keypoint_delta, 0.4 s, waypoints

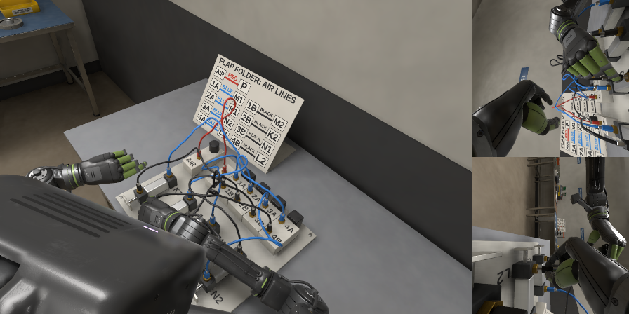R -191 747 502, -10 66 75, -98 -21 5, 0, tips 9 34 124, 17 55 125, 6 45 63, -10 43 56, -22 41 51. L -238 620 566, 56 34 75, -80 47 38, 17, tips 15 -24 125, 15 -70 125, 7 -44 74, -10 -40 66, -21 -39 59. Base. Camera 826, 4 71 70, 100 -6 0

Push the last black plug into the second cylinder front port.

R500504500495499500504501499t511533485i505469483m500500501r500500500l501499501 L500500500497502502504498499t500500500i500500500r500500500l500500500 B500500500
